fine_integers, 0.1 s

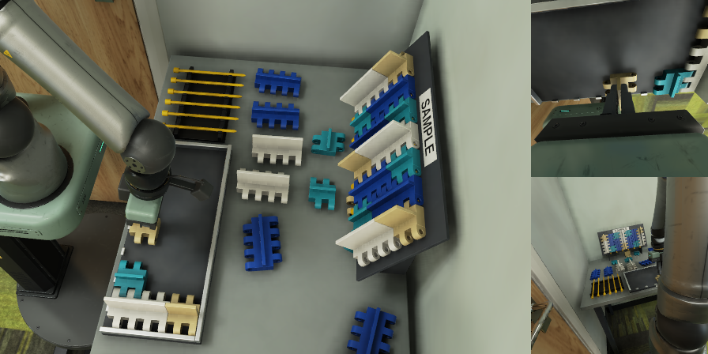R 325 -118 877, -18 0 -98, 0 -100 0, 5. Base. Camera 571 -529 1695, -5 53 -84, 99 10 0
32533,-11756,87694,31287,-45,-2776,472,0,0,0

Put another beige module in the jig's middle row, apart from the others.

32532,-11754,87694,31276,-52,-2767,2172,0,1,0
